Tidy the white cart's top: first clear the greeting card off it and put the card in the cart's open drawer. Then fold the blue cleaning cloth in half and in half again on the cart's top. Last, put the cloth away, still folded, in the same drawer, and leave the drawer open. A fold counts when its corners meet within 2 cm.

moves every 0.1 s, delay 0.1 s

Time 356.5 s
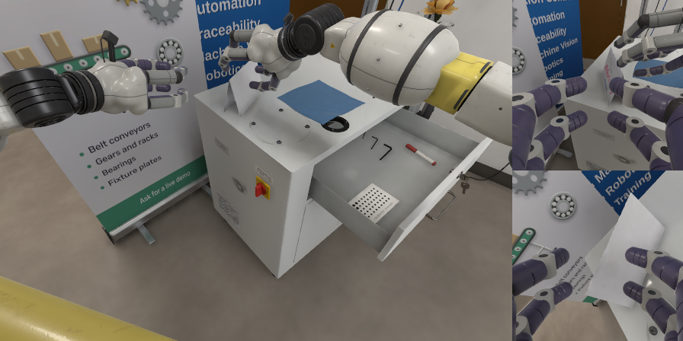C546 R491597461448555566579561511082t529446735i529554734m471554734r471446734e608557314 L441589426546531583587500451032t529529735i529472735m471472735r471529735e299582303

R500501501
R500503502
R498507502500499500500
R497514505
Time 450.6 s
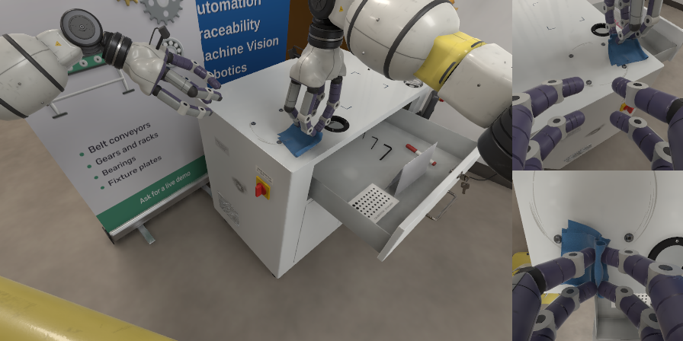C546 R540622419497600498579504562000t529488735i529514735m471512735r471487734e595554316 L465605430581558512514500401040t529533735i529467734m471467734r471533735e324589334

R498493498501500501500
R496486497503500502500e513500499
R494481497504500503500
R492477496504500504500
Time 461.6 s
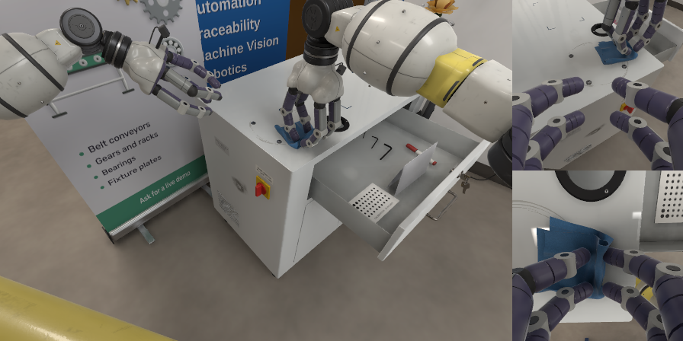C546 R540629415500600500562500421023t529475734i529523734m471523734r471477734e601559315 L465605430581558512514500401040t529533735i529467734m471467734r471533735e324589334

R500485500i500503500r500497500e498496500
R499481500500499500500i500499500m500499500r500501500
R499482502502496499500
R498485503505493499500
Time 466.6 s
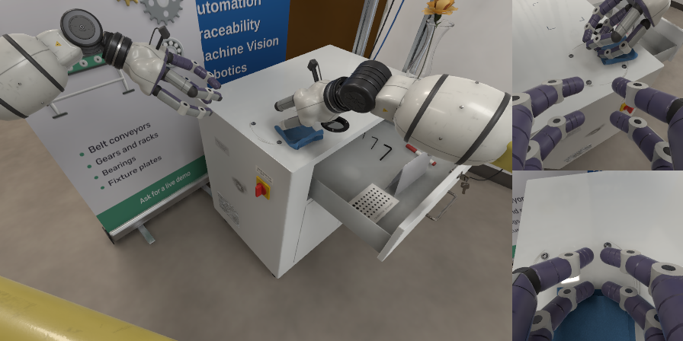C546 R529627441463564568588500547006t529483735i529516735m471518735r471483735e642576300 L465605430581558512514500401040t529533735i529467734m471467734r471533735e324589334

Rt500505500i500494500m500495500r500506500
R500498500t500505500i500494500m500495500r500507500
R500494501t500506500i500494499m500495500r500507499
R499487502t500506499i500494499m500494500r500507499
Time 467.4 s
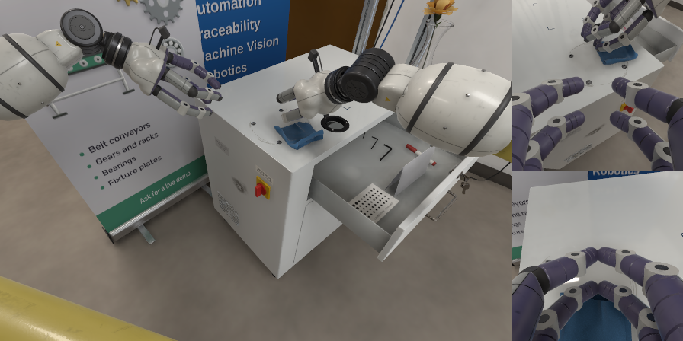C546 R529620441464564568588500547000t529490736i529511736m471511736r471490736e642573300 L465605430581558512514500401040t529533735i529467734m471467734r471533735e324589334

Ri500498498
Rt500500499m500498499r500500499
Rt500503498i500496498m500496498r500504498
Ri500495498m500495498r500505498
Ri500494498m500494498r500506498
R500500499
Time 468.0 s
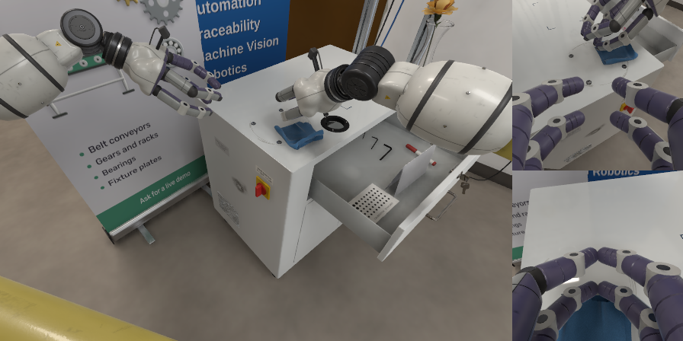C546 R529620442464564568588500547000t529489735i529511735m471511735r471489735e641572301 L465605430581558512514500401040t529533735i529467734m471467734r471533735e324589334

R502500497t500498499i500501498m500501498r500500498
R503501495t500488500i500511499m500511499r500489499
R505502493t500485500i500518500m500518500r500482500
R507503491t500485501i500516501m500516501
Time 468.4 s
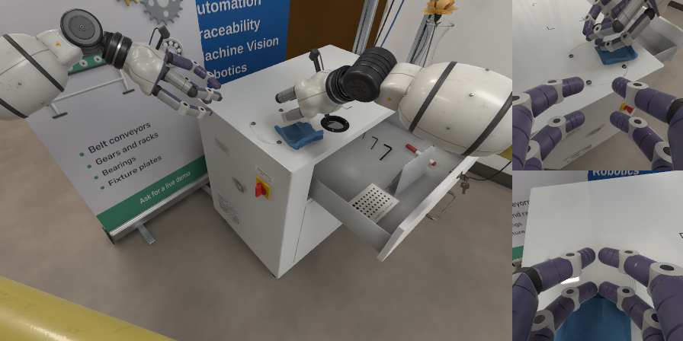C546 R529620440464564568588500547009t529481734i529517734m471517734r471484734e643573300 L465605430581558512514500401040t529533735i529467734m471467734r471533735e324589334

R508503490t500492500r500491500
R506503490
R504505494
R502507497t500501500m500499500
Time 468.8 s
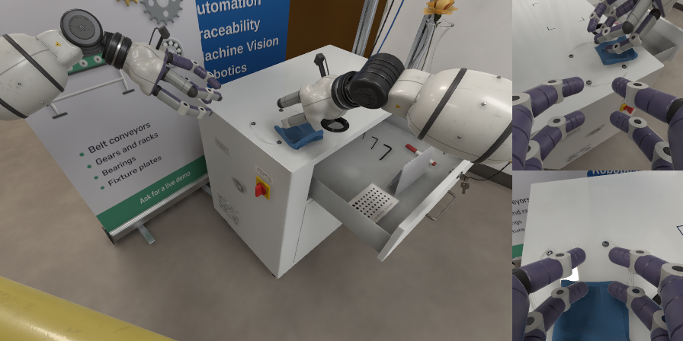C546 R532621436464564568588500547033t529470735i529529735m471529735r471471735e647574297 L465605430581558512514500401040t529533735i529467734m471467734r471533735e324589333

R500508499i500499500m500499500
R500507500
R500507501
R500507500
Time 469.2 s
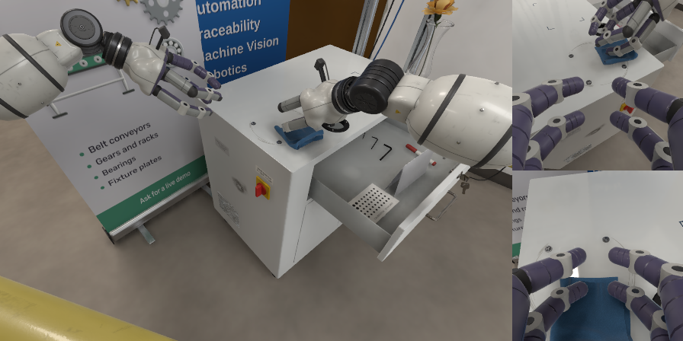C546 R532624435464564568588500547031t529471735i529529735m471529735r471471735e648575296 L465605430581558512514500401040t529533735i529467734m471467734r471533735e324589334

R500505500
R500503500
R500502500
hold
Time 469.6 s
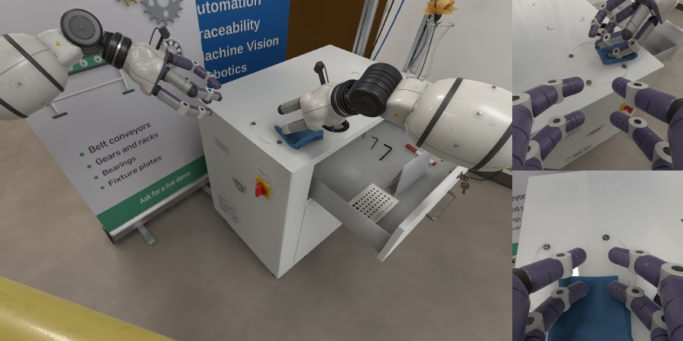C546 R532626436464564568588500547031t529471735i529528735m471529735r471471735e648576296 L465605430581558512514500401040t529533735i529467734m471467734r471533735e324589334

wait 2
Rt500505500i500494500m500495500r500505500
hold
Rt500505500i500494500m500494500r500505500
Rt500505500i500494500m500494500r500505500
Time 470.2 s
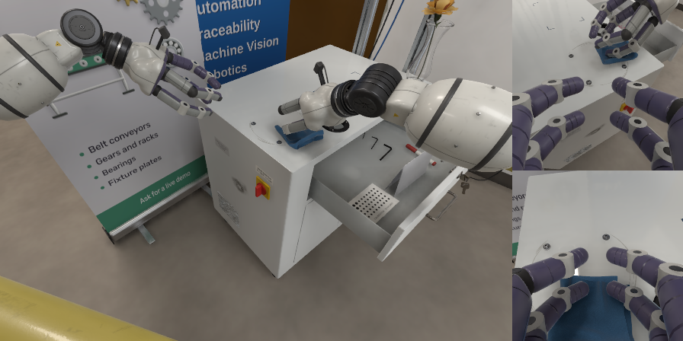C546 R532626435464564568588500547023t529475735i529524735m471525735r471474735e647576296 L465605430581558512514500401040t529533735i529467734m471467734r471533735e324589334

Rt500505500i500494500m500494500r500505500
Rt500505500i500494500m500494500r500505500
Rt500505500i500494500m500494500r500505500
Rt500505500i500494500m500494500r500505500
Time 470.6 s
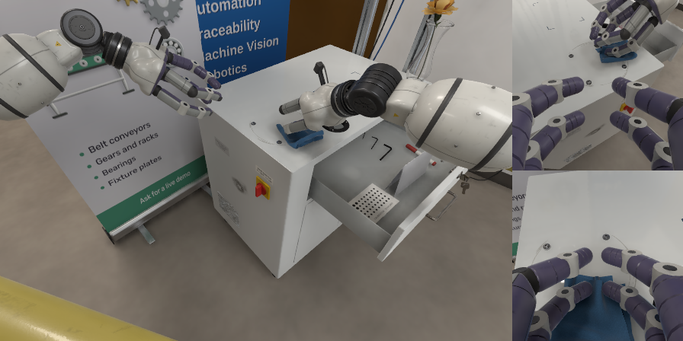C546 R532626435464564568588500547010t529482735i529517735m471519735r471480735e647576296 L465605430581558512514500401040t529533735i529467734m471467734r471533735e324589334

Rt500505500i500494500m500494500r500505500
Rt500505500i500494500m500494500r500506500
Rt500505500i500494499m500493499r500506499
Rt500506500i500494499m500492499r500507499
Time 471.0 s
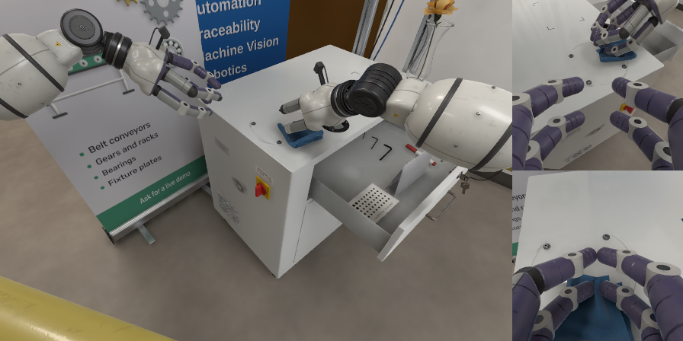C546 R532626435464564568588500547000t529488735i529511736m471514736r471484735e647576296 L465605430581558512514500401040t529533735i529467734m471467734r471533735e324589334

Rt500506500m500496499r500503499
Rt500504498i500493497m500493497r500506498
Rt500509496i500485494m500485494r500514495
Rt500514493i500478490m500478490r500521491
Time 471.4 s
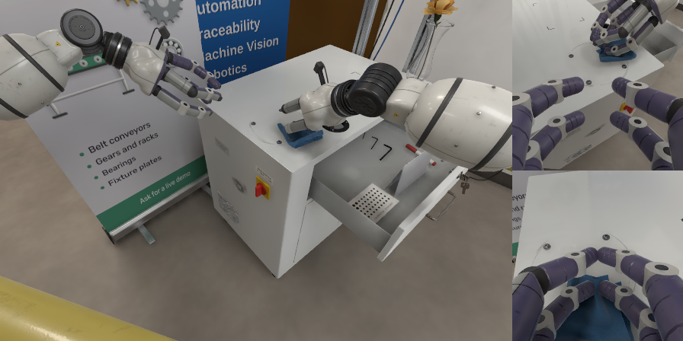C546 R532626435464564568588500547000t529490736i529511737m471513736r471484736e647576296 L465605430581558512514500401040t529533735i529467734m471467734r471533735e324589334

Rt500517492i500474488m500474488r500525489
hold
Rr500525489
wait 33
R500496500
R500489500
R501480499
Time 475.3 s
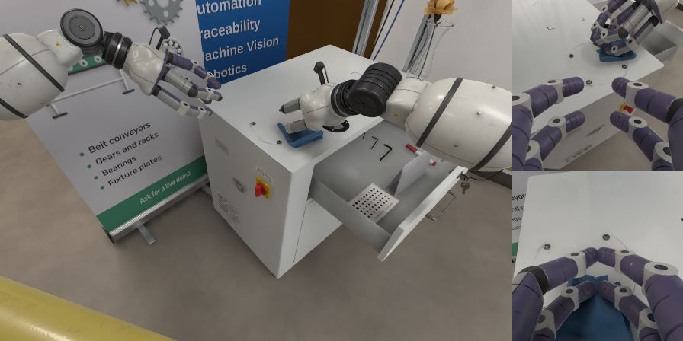C546 R532626435464564568588500547000t529490735i529510736m471511736r471485736e648576296 L465605430581558512514500401040t529533735i529467734m471467734r471533735e324589333

R501474499
R501472499
R501473499
R501479499
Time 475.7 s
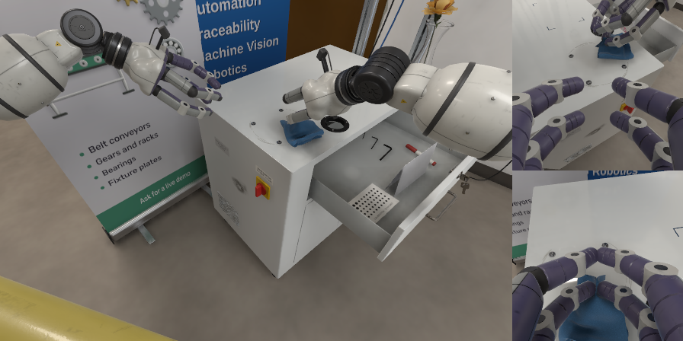C546 R533616435464564568588500547000t529490735i529510736m471511736r471485736e648571296 L465605430581558512514500401040t529533735i529467734m471467734r471533735e324589334

R500484499
R500493499
hold
hold
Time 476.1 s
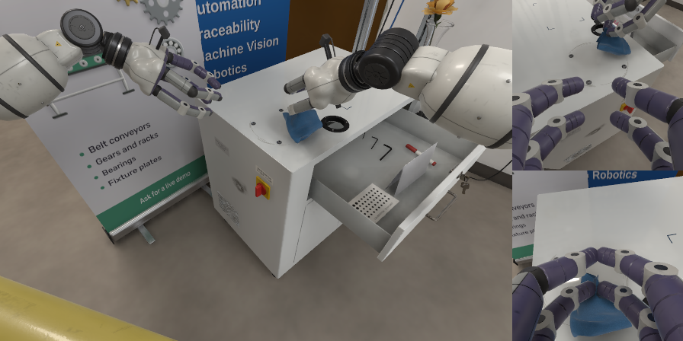C546 R533609434464564567588500547000t529490735i529510736m471511736r471485736e649567297 L465605430581558512514500401040t529533735i529467734m471467734r471533735e324589334

hold
hold
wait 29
R498494500501500500500
R496487499503500501500
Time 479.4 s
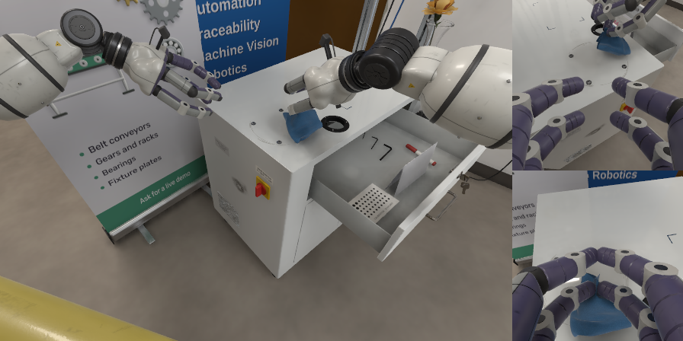C546 R533609434464564568588500547000t529490735i529510736m471511736r471485736e649568297 L465605430581558512514500401040t529533735i529467734m471467734r471533735e324589334

R493476498505500503500
R491467498507500504500e505494497
R489461498508500505500e505492497
R487460497508500505500
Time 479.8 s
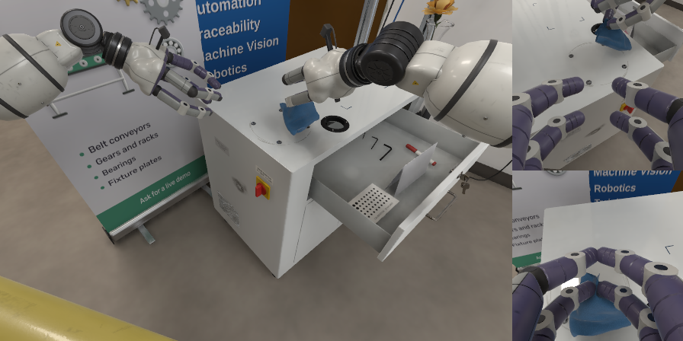C546 R530599434462558572588500547000t529490735i529510736m471511736r471485736e650566296 L465605430581558512514500401040t529533735i529467734m471467734r471533735e324589333

R488462497508500504500
R489465498508500504500
R492473499507500504500
R495483499505500503500
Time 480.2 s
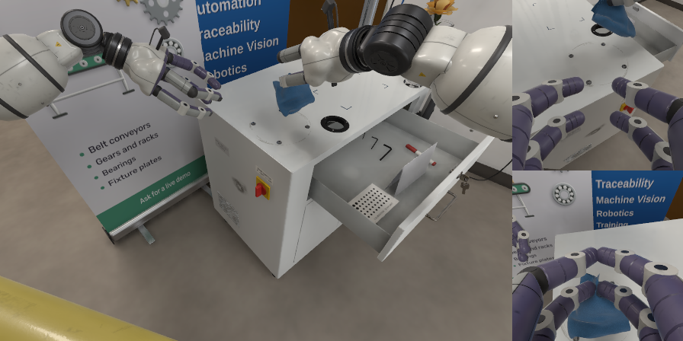C546 R525582433459547578588500547000t529490735i529510736m471511736r471485736e651564295 L465605430581558511514500401040t529533735i529467734m471467734r471533735e324589333

R498493500
hold
R500501500
hold
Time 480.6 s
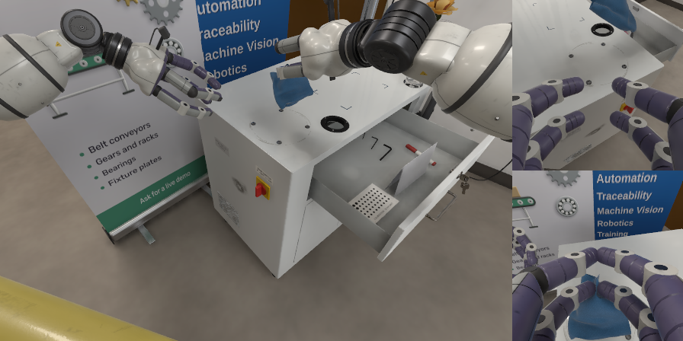C546 R523577433458543580588500547000t529490735i529510736m471511736r471485736e651565295 L465605430581558512514500401040t529533735i529467734m471467734r471533735e324589333

hold
hold
hold
hold
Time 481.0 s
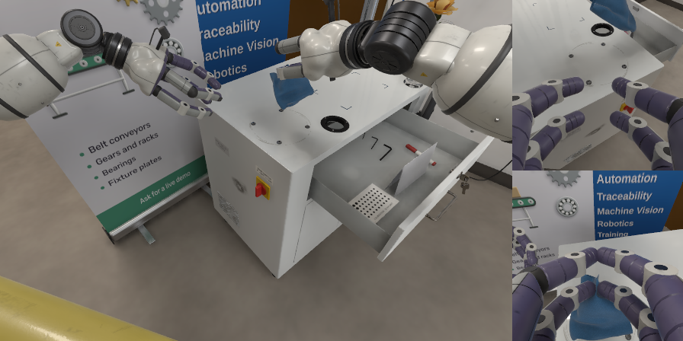C546 R523577433458542580588500547000t529490735i529510736m471511736r471485736e651565295 L465605430581558512514500401040t529533735i529467734m471467734r471533735e324589333

hold
hold
hold
hold
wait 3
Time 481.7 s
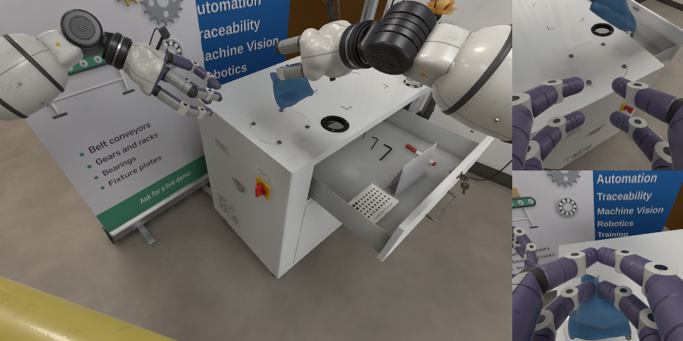C546 R523577433458542580588500547000t529490735i529510736m471511736r471485736e651565295 L465605430581558512514500401040t529533735i529467734m471467734r471533735e324589333

hold
hold
hold
hold
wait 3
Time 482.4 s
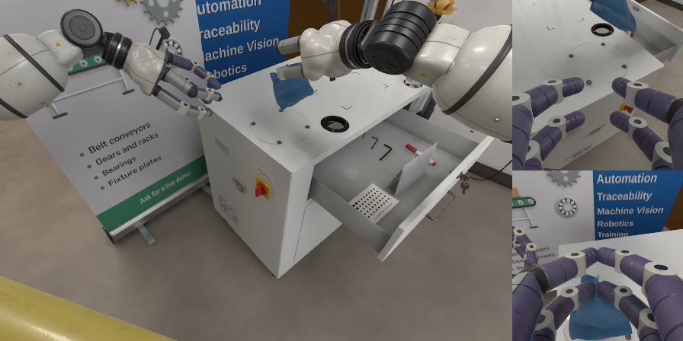C546 R523577433458542580588500547000t529490735i529510736m471511736r471485736e651565295 L465605430581558512514500401040t529533735i529467734m471467734r471533735e324589333

hold
hold
hold
hold
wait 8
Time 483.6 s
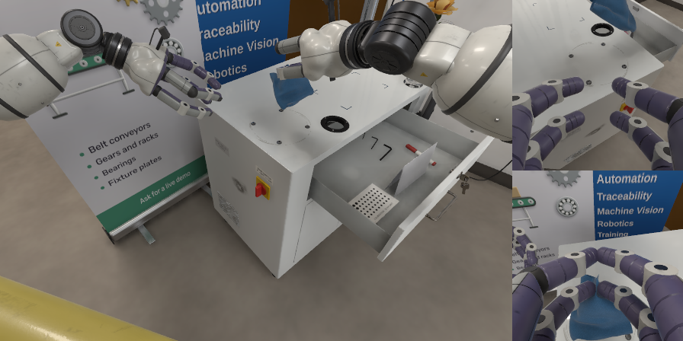C546 R523577433458542580588500547000t529490735i529510736m471511736r471485736e651565295 L465605430581558512514500401040t529533735i529467734m471467734r471533735e324589333

hold
hold
hold
hold
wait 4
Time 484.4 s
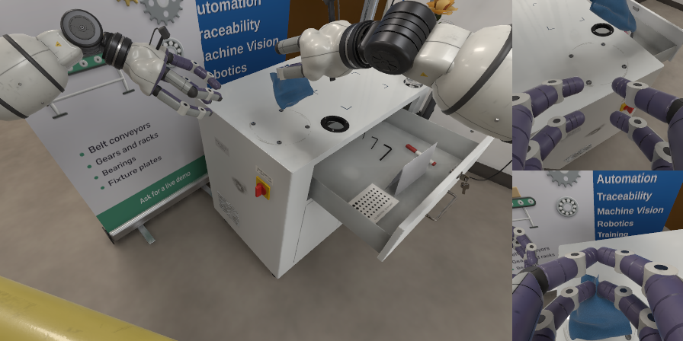C546 R523577433458542580588500547000t529490735i529510736m471511736r471485736e651565295 L465605430581558512514500401040t529533735i529467734m471467734r471533735e324589333

hold
hold
hold
hold
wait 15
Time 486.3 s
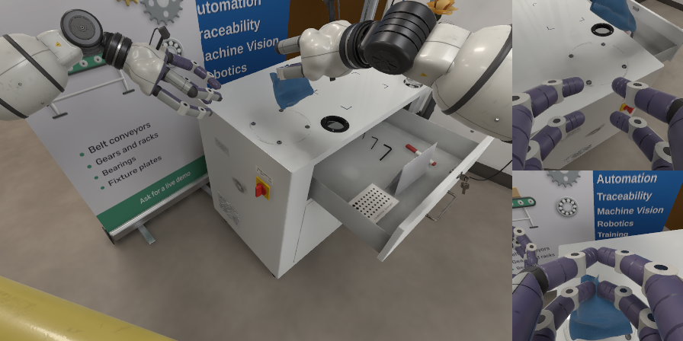C546 R523577433458542580588500547000t529490735i529510736m471511736r471485736e651565295 L465605430581558512514500401040t529533735i529467734m471467734r471533735e324589333

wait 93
L503500498500499499500t500502500i500498500m500498500r500502500
L507500496499497497500t500505500i500495500m500495500r500505500
L512500493497495495500
L517500490496494492500
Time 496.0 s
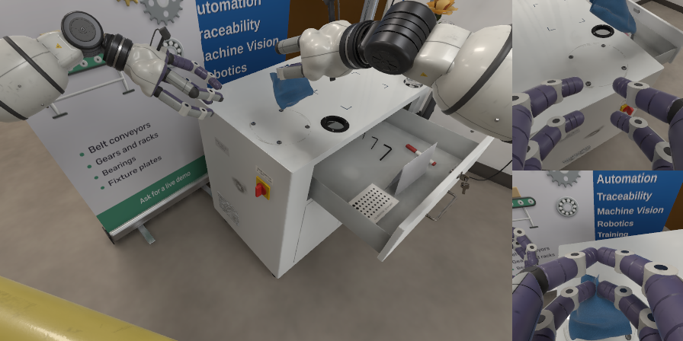C546 R523577433457542580588500547000t529490735i529510736m471511736r471485736e651565295 L466605430582556513516499401045t529535735i529465734m471465734r471535735e324590333

L523501487496492490500
L526502485495490489500
L527501483494489488500e489505487
L528501482494489487500e489505487
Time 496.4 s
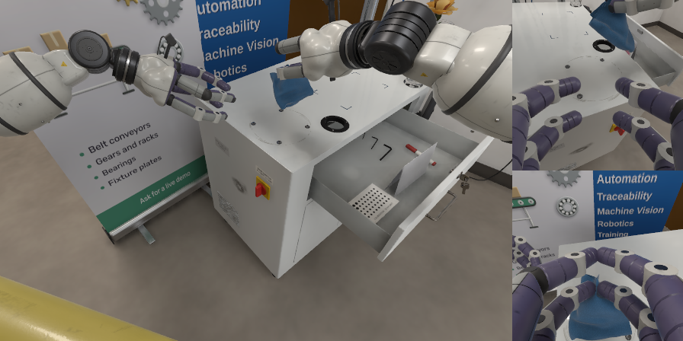C546 R523577433457542580588500547000t529490735i529510736m471511736r471485736e651565295 L476605425586547519527489404050t529538735i529462735m471462734r471538735e321593329

L528501483495489487500e492505490
L528501483495489487500
L527501483495490488500
L525501485496491489500
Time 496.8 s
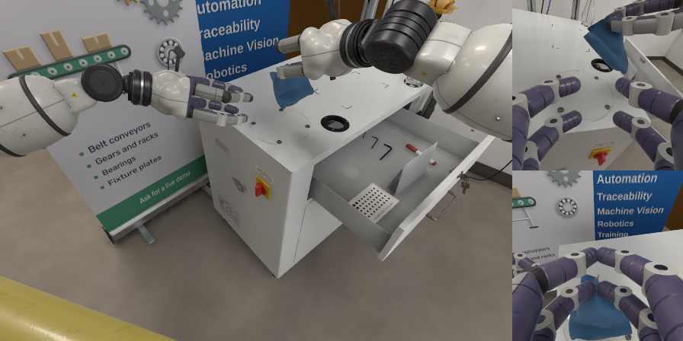C546 R523577433457542580588500547000t529490735i529510736m471511736r471485736e651565295 L488605418589534531540475412050t529538735i529462735m471462734r471538735e318594325

L523501486496492490500
L523501485496493490500e509527498
L522500486496493491500
L522501487496493491500
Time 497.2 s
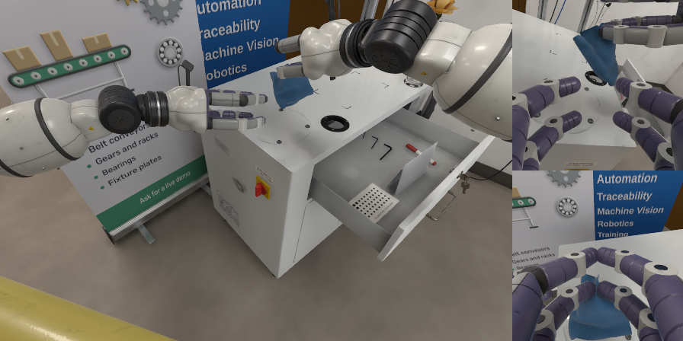C546 R523577433457542580588500547000t529490735i529510736m471511736r471485736e651565295 L498604413589523540546462420050t529538735i529462735m471462734r471538735e320600325

L521500489497492491500
L516501491497493493500
L510500494498495495500e520541491
L505500498e513525493
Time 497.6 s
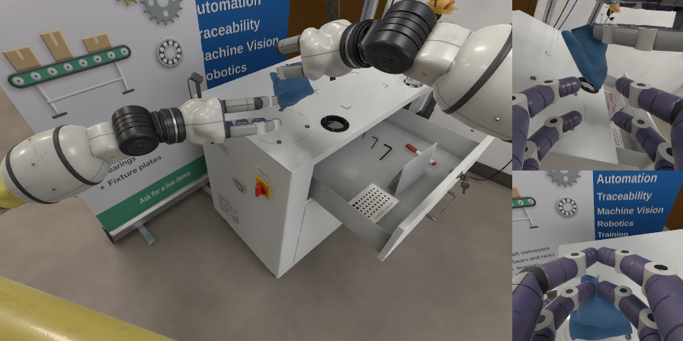C546 R523577433457542580588500547000t529490735i529510736m471511736r471485736e651565295 L506604408586516548549452427050t529538735i529462735m471462734r471538735e329620323

Le506512496
hold
L500501499500500499500
hold
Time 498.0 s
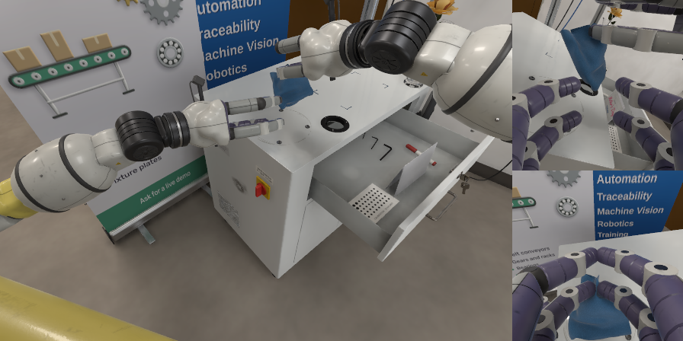C546 R523577433458542580588500547000t529490735i529510736m471511736r471485736e651565295 L508604407586515549550451428050t529538735i529462735m471462734r471538735e332626321

L500500500
hold
hold
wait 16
L504502502
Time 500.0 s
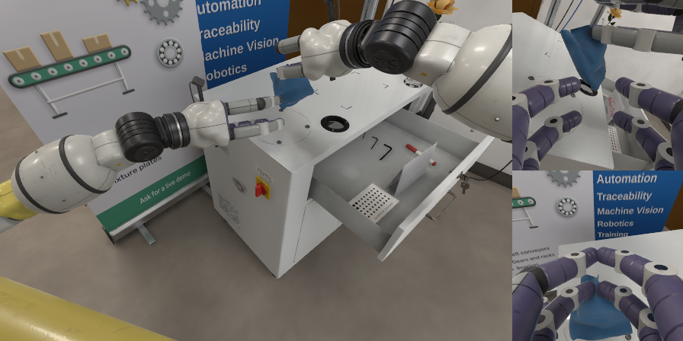C546 R523577433458542580588500547000t529490735i529510736m471511736r471485736e651565295 L508604407586514549549450429050t529538735i529462735m471462734r471538735e332627321

L509504505
L514507509
L518509511
L520510512e521511510
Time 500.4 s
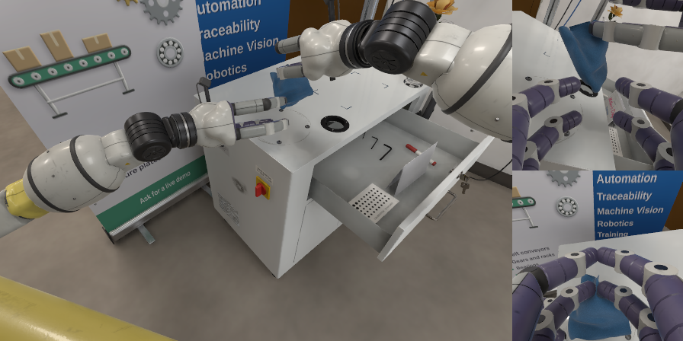C546 R523577433458542580588500547000t529490735i529510736m471511736r471485736e651565295 L512606410586514549549450428050t529538735i529462735m471462734r471538735e336629323

L519510512e520510509
L515508510e517508507
L510505506e512506504
L505503503e506504502
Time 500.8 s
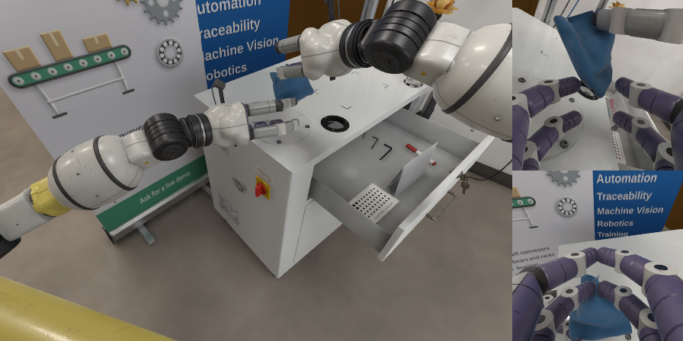C546 R523577433458542580588500547000t529490735i529510736m471511736r471485736e651565295 L520610414586514549549450428050t529538735i529462735m471462734r471538735e344633327

L501501501e503503500
Le501501499
hold
hold
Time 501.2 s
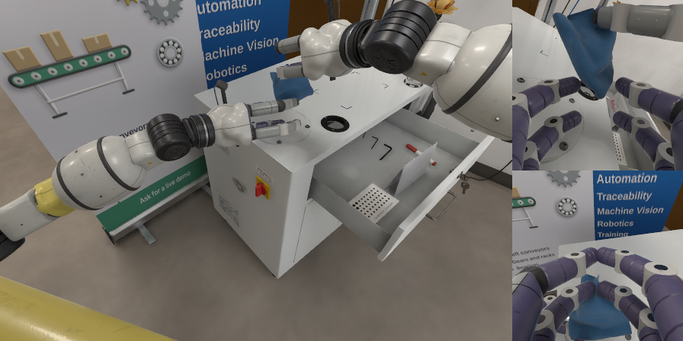C546 R523577433458542580588500547000t529490735i529510736m471511736r471485736e651565295 L521611415586514549549450428050t529538735i529462735m471462734r471538735e346634327

hold
hold
hold
hold
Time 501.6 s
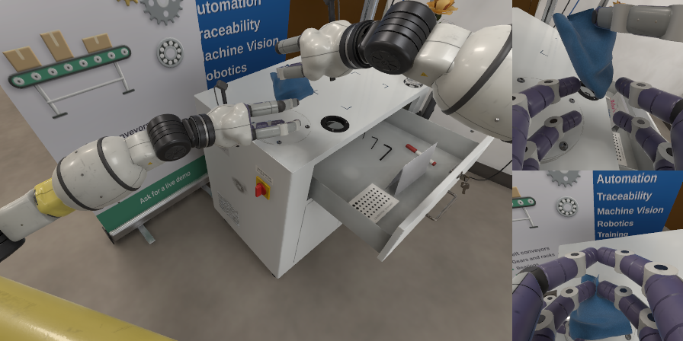C546 R523577433458542580588500547000t529490735i529510736m471511736r471485736e651565295 L521611415586514549549450428050t529538735i529462735m471462734r471538735e346634327

hold
hold
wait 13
L500498501t500494500i500505500m500505500r500494500
L500497503
